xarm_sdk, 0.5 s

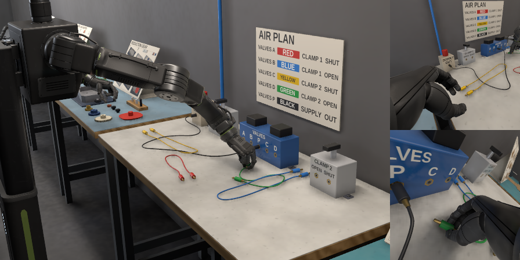R 625 -289 13, 15 6 -99, 42 -91 0, 7, tips 12 28 104, 21 49 106, 5 48 105, -8 34 53, -17 33 48. L 362 380 151, 4 -59 -81, -97 17 -17, 24, tips 13 -21 104, 20 -58 105, 6 -58 105, -8 -34 55, -18 -33 50. Base. Camera -263 -1631 688, 43 84 -32, 88 -47 -5
right.set_servo_cartesian([625.4, -288.8, 13.2, 179.8, -9.3, 24.6])
right.set_gripper_position(78)
right.move_thumb(12.4, 28.5, 104.2)
right.move_index(20.5, 49.0, 105.9)
right.move_middle(5.3, 48.0, 104.8)
right.move_ring(-8.2, 33.6, 52.6)
right.move_little(-17.5, 32.8, 47.6)
left.set_servo_cartesian([362.0, 379.8, 151.0, -167.8, -34.4, -106.7])
left.set_gripper_position(256)
left.move_thumb(12.7, -20.9, 104.2)
left.move_index(19.7, -57.9, 105.0)
left.move_middle(5.7, -57.7, 105.2)
left.move_ring(-8.1, -34.2, 55.4)
left.move_little(-18.1, -33.2, 49.6)
base.move(0.0, 0.0, 0.0)

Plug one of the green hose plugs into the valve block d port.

right.set_servo_cartesian([614.6, -291.8, 45.4, 192.6, -15.2, 15.9])
right.set_gripper_position(0)
right.move_thumb(13.4, 40.1, 100.1)
right.move_index(18.3, 40.9, 102.6)
right.move_middle(4.9, 43.4, 102.9)
right.move_ring(-8.1, 33.5, 49.8)
right.move_little(-17.4, 32.9, 44.7)
left.set_servo_cartesian([362.4, 379.7, 150.9, -167.8, -34.3, -106.7])
left.set_gripper_position(257)
left.move_thumb(12.8, -20.7, 104.2)
left.move_middle(5.7, -58.4, 105.3)
left.move_ring(-8.1, -34.3, 54.9)
left.move_little(-18.1, -33.4, 49.3)
base.move(0.1, -0.2, 0.0)
